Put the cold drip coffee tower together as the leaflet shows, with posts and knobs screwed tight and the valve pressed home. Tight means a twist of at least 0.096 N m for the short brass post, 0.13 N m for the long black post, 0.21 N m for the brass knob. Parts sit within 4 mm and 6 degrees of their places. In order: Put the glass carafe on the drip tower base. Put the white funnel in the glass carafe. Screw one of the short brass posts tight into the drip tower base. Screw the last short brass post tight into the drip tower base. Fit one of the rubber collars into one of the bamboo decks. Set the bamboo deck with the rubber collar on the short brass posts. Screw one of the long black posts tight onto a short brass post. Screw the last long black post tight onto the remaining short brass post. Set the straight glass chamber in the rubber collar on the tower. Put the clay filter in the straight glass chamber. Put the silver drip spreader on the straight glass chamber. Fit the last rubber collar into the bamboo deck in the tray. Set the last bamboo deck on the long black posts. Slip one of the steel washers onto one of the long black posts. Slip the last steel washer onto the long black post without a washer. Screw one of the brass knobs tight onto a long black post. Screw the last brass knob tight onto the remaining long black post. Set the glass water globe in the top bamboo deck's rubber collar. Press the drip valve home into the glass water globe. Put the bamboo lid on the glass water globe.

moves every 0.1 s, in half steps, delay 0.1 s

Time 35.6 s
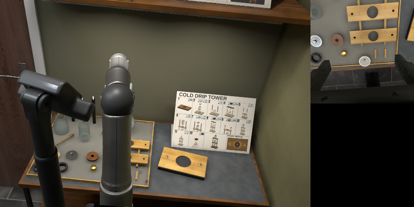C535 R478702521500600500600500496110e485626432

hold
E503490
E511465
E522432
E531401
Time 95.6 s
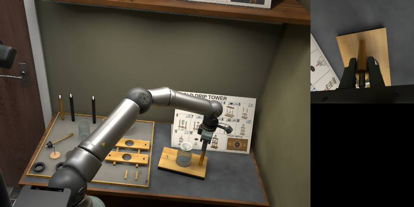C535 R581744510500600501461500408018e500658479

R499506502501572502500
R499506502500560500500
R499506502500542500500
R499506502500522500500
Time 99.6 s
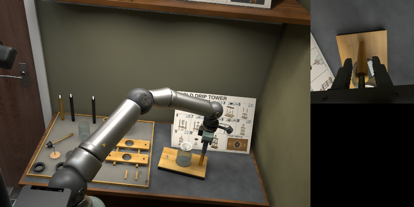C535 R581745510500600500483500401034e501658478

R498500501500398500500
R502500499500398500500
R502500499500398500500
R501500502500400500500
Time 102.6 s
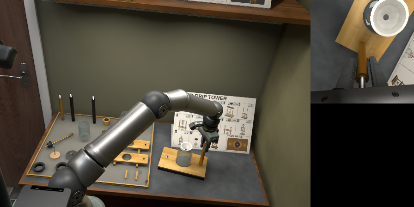C535 R581744510500600500465500594024e514648461

R501500498500500500495
hold
R500500500
hold
R500500500500500500495
hold
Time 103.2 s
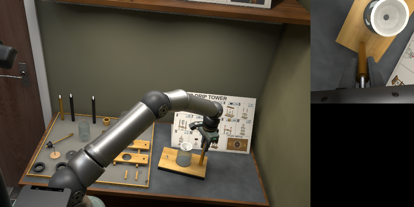C535 R581744510500600500465500594018e514648461

hold
R500500500500520500500
R500500500500544500500
R500500500500566500500
R500500500500586500500
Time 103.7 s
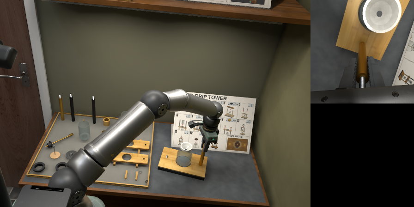C535 R581744510500600500487500599018e514648462

R499500498500594500500
R501500498500594500500
R501500498500594500500
R501500498500596500500
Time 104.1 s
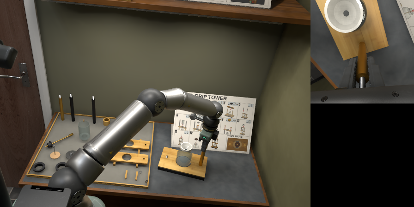C535 R581744510500600500547500588018e511649465

R499502498500596500500e483510521
R499502496498594501500
R499502496498594501500
R499502496498596501500
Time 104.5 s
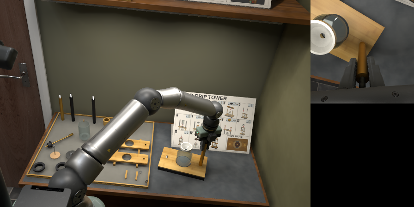C535 R581745511500600500596500527018e508651469

R499502496498596501500
R497502497500594500500
R497502497501594502500e484510519
R497502497499592502500
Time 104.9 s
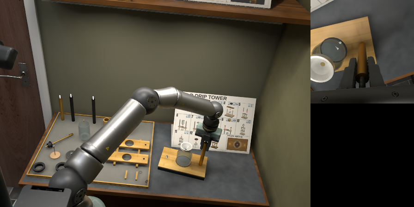C535 R581745511500600500590500455018e505653472

R497502497499576502500
R495502497499554502500
R495500497501528502500
hold
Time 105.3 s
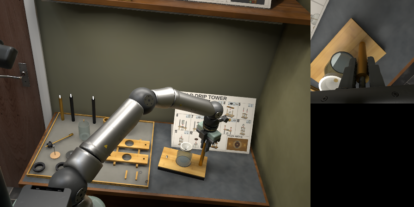C535 R581745510500600500557500418018e503655475

hold
R495500497501520502500
R495500497501544502500
R495500497501566502500
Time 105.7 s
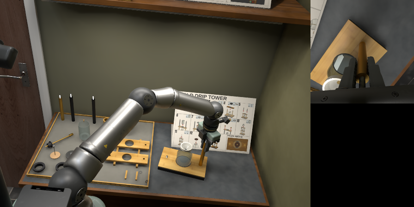C535 R581745510500600500546500411018e503655476

R495502497499584502500
R495502497501592502500
R496502499501594502500e488516516
R496502499501596502500
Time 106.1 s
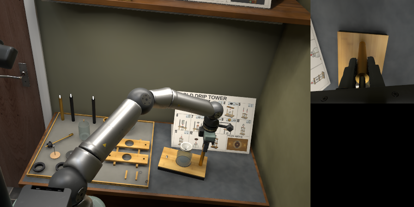C535 R581745510500600501484500401018e501657478

R496500499500596500500
R496502499500596500500
R496502499500594500500
R496502501501594502500
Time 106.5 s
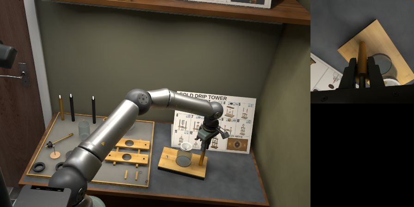C535 R581745510500600501422500438018e499661480

R496502501501594502500e490518511
R498502501500596500500
R498502501498596501500
R498502501498594501500
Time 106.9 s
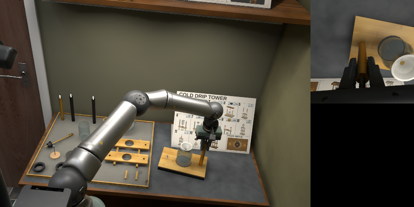C535 R581745510500600501400500506018e497664482

R498502501500592500500
R498502501500576500500e496514507
R500500500501554502500
R500500500500528500500
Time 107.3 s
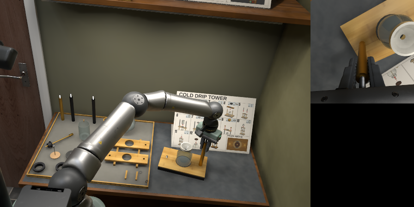C535 R581745510500600501422500563018e496666484

hold
hold
R500500500500500500516
hold
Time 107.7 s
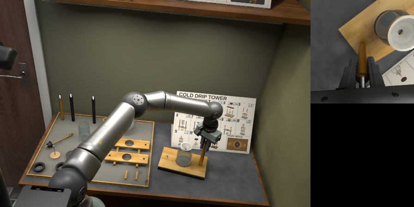C535 R581745510501600501427500569022e496667484

hold
hold
R500500500500496500500
R500500500500478500500
R500500500500456500500
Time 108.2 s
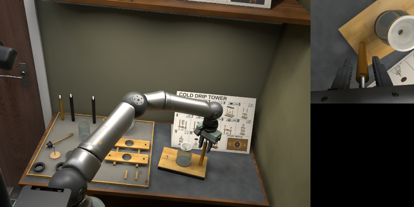C535 R581745510501600501427500568034e496667484

R500500500500428500500
R500500500500408500500e505492497
R500500500500400500500
R498502501500398500500
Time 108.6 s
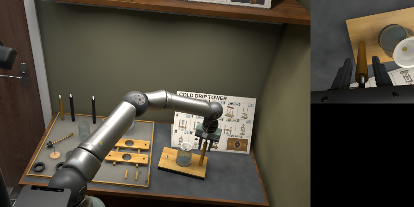C535 R581745510500600501403500523034e497665483

R500500500500398500500
R500500500500398500500
R500498500500398500500e506490492
R499498498500400500500
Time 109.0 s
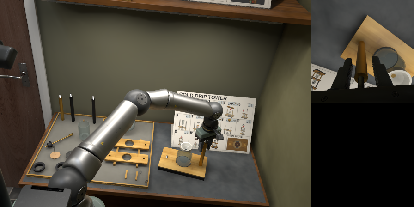C535 R581745510500600501415500448034e499661481

R498500501500398500500
R500500500500398500500
R500500500500400500500
R500500500500398500500e508488490
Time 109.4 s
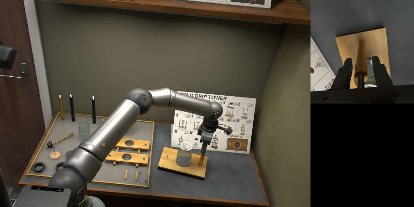C535 R581745510500600500466500406034e500658479

R500500500500398500500
R500500500500400500500
R502500499500398500500
R500500500500398500500
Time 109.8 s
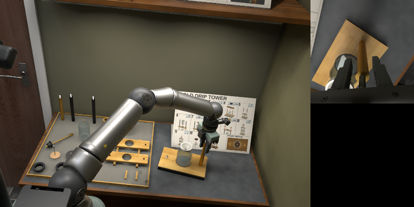C535 R581745510499600500550500414034e503655476

R500500500500398500500e509490487
R500500500500398500500
R500500500500398500500
R500498500500400500500
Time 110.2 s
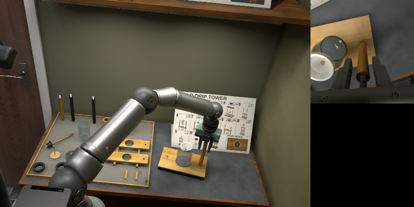C535 R581745510500600500594500465034e505653472

R500500500500400500500
R500500500502398499500e511492487
R500500500502398499500
R498500501500398500500
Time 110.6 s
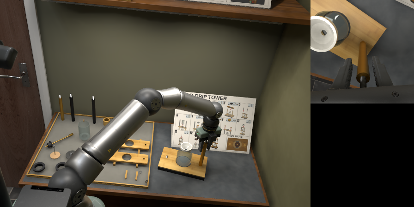C535 R581745510500600500587500550034e508651469

R500500500500398500500
R500500500500398500500
R500498500500398500500
R500498500500404500500
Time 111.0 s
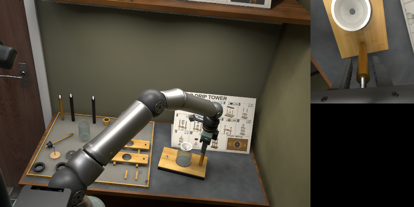C535 R580745510500600500526500596034e512649465

R500500500502422499500
R500502500502442499500
R502500499500468500500
R500500500
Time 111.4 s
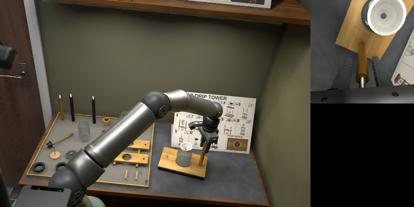C535 R581745510500600501467500594034e515648461

hold
hold
R500500500500502500495
hold
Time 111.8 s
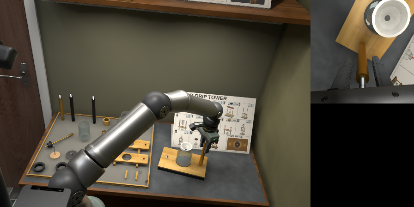C535 R581745510500600500463500593034e515649461

R500500500500500500495
hold
R500500500500500500495
hold
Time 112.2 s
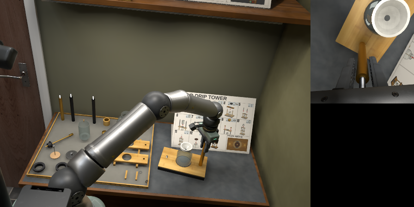C535 R581745510500600500463500593024e515649461

R500500500500500500495
hold
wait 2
R500500500500520500495e492500510
R500500500500544500500
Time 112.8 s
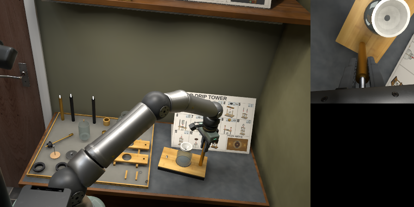C535 R581745510500600500465500594018e515649461

R500500500500568500500
R500500500500586500500
R500500500500594500500
R500500500500596500500
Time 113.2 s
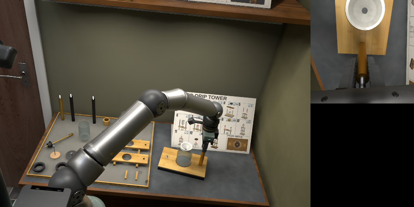C535 R580745510500600500520500598018e512649464

R499500498500594500500
R499500498500594500500e483510521
R499500498498596501500
R499500496498596501500
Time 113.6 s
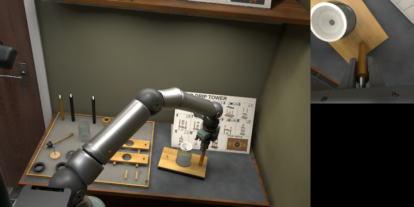C535 R581745510500600500580500560018e509650468

R499500496500596500500
R499500496498596501500
R497500497498596501500
R497500495498594501500
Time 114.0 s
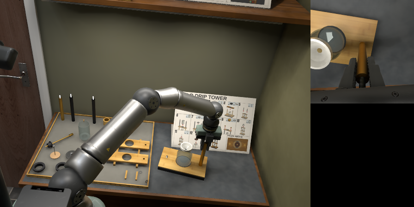C535 R581745511500600500600500491018e506653471

R497500495501594502500
R497500495501592502500e486512518
R495500497499576502500
R495500497499554502500
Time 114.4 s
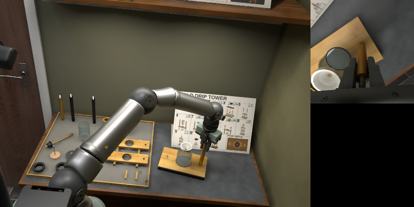C535 R581745511500600501570500429018e504655474

R495500497500528500500
hold
hold
R495500497499520502500
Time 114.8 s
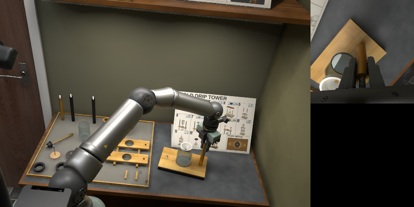C535 R581745510500600500556500417018e503656476

R495500497499544502500
R495502497501566502500
R495502497501584502500
R495502497501594502500
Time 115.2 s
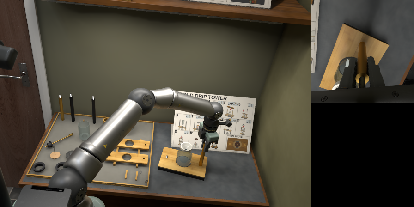C535 R581745510500600500520500402018e502657477

R496502499501596502500
R494502500501594502500e488516516
R494502500501594502500
R494502500498594501500
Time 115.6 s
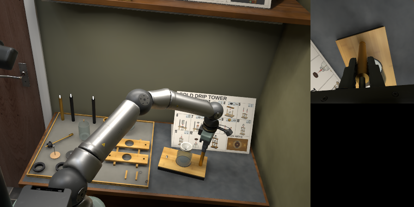C535 R581745510500600501458501409018e500660479

R496502499498596501500
R496502501500596500500
R496502501500596500500
R496502501501594502500e491516513
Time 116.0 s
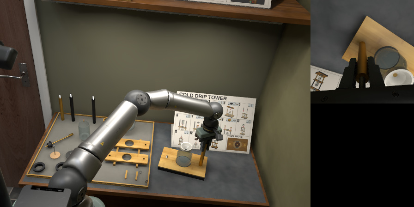C535 R581745510500600501405500470018e498662481

R496502501501594502500
R496502501500596500500
R498502501498592501500
R498502501499574502500
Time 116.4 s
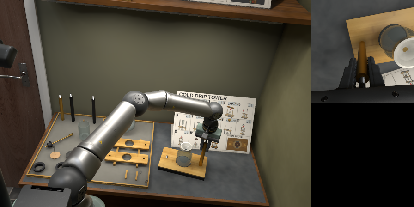C535 R581745510500600501409500541018e497665484

R498502501500554500500
R498500501500530500500
hold
hold
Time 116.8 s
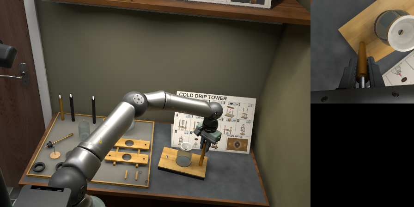C535 R581745510501600501428500569018e496666484

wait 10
R498500501501500502516
hold
hold
hold
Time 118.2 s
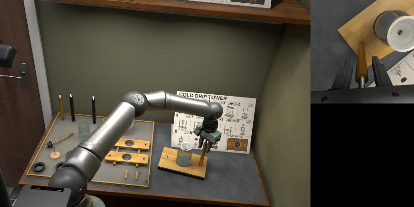C535 R581745510500600501427500569033e496666484

R502500499500498500500e499508502
R502500499500482500500
R500502500500460500500
R500500500500434500500
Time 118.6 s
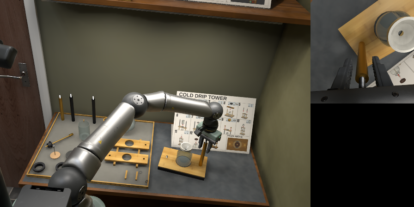C535 R581745510500600501423499564034e496667484

R500500500500412500500
R502500499499402498500
R501500498500398500500e504490493
R500500500500398500500
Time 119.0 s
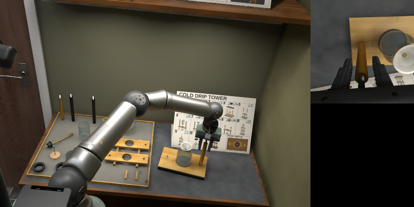C535 R581745510500600501402500518034e497664483

R500500500500398500500
R500500500500398500500
R500500500500400500500
R500500500500400500500e508490492
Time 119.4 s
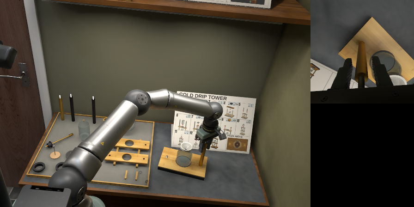C535 R581745510500600500418500443034e499661481

R500498500500398500500
R500500500500398500500
R500500500500398500500
R500500500500398500500e510490489
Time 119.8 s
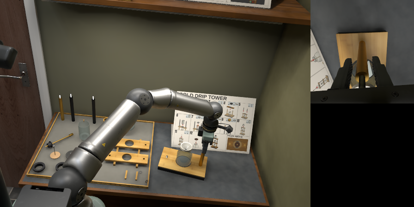C535 R581745510500600500491500400034e501658478

R500500500500398500500
R500500500500398500500
R500498500500398500500
R500500500500398500500
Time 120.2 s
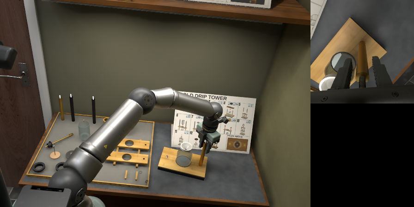C535 R581745510500600500563500423034e503655475

R500500500500400500500e512492489
R502498499500400500500
R501500502500398500500
R500500500500398500500
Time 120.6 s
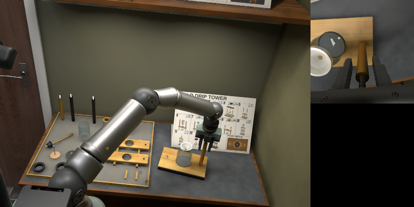C535 R581745510500600500598500480034e506653472

R500500500500398500500
R500500500500398500500e511492487
R500500500500398500500
R500500500500398500500
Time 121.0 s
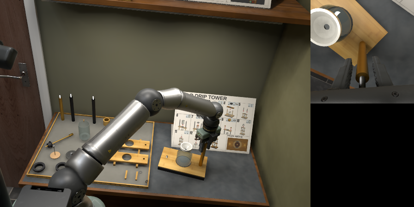C535 R581745510500600500578500562034e509651468

R500500500502398499500
R500500500502398499500
R500500500500400500500
R500500500500416500500
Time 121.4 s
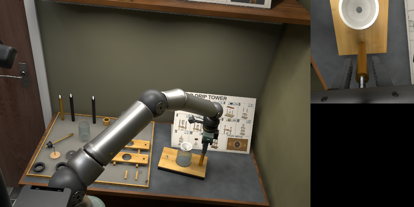C535 R581745510500600500511500599034e512649464

R500500500500438500500e504500493
R500500500500466500500
R500500500500488500500
hold
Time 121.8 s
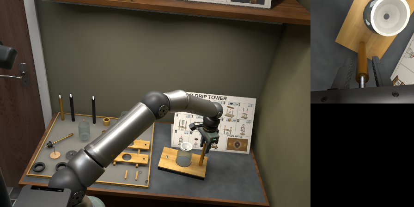C535 R581745510500600500464500593034e514649462

hold
R500500500500500500495
hold
R500500500500500500495
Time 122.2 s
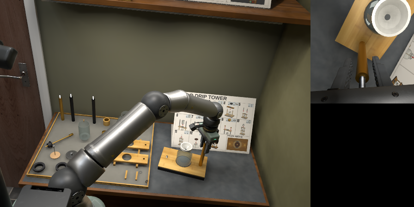C535 R581745510500600500463500593029e514649462

hold
R500500500500502500495
hold
R500500500500500500495
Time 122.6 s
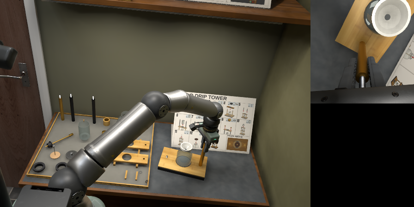C535 R581745510500600500463500593019e514649462

hold
hold
hold
R500500500500520500495
R500500500500544500500
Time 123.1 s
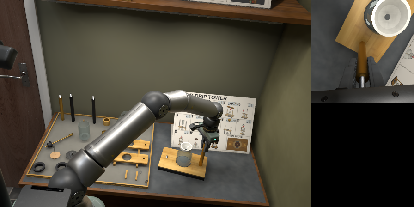C535 R581745510500600500463500593018e514649462

R500500500500568500500
R500500500500586500500
R500500500500594500500
R500500500500594500500
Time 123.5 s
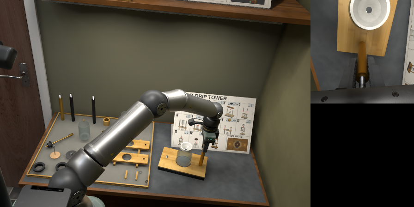C535 R581745510500600500502500600018e512650464

R500500500500594500500
R500500500500596500500e483508523
R500500500500596500500
R500500500498594501500
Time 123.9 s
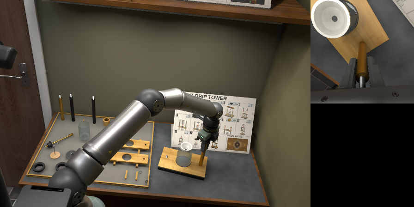C535 R581745510500600500574500567018e509651468

R500500500498594501500
R500500500500596500500
R499500498500596500500
R500500500498596501500e484514519
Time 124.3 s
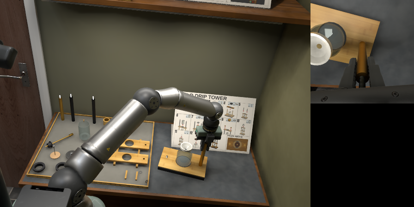C535 R581745510500600500600500500018e507652471

R500500500498596501500
R500500500500592500500
R500500500500574500500
R498500501500552500500
